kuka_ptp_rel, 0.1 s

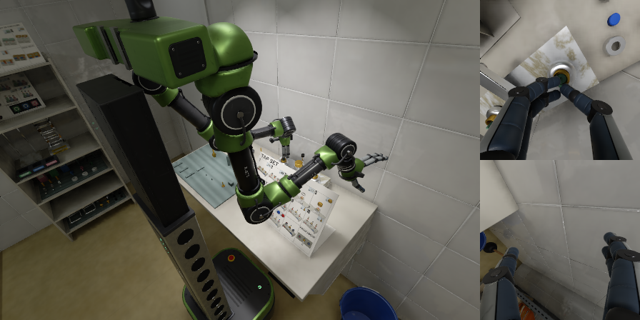R joints 24 -1 120 -6 -99 -5, 539 -437 294, 78 -37 -50, 51 -9 86, 126, tips 0 -75 146, 12 74 147, -12 74 147. L joints -26 25 65 -36 -80 -103, 601 33 120, -4 -4 -100, 67 74 -5, 0, tips 0 8 145, 12 -8 146, -12 -5 145. Torso joints 770. Base. Camera -227 -632 939, 48 63 -61, 73 -67 -12

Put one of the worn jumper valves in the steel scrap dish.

; hold
